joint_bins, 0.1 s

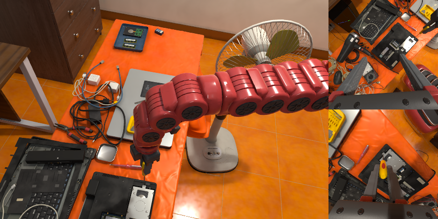R joints 45 31 -33 0 2 -29 -17, 665 -122 184, 2 1 -100, -62 78 0, 18. L joints 56 29 -32 12 12 -38 155, 710 160 399, 33 -29 -90, -65 -76 1, 80. Torso joints 725. Camera 595 193 902, 6 -60 -80, -98 -20 7

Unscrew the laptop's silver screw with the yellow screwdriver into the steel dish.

129 128 128 128 129 128 81 4 128 128 128 128 128 128 128 255 128
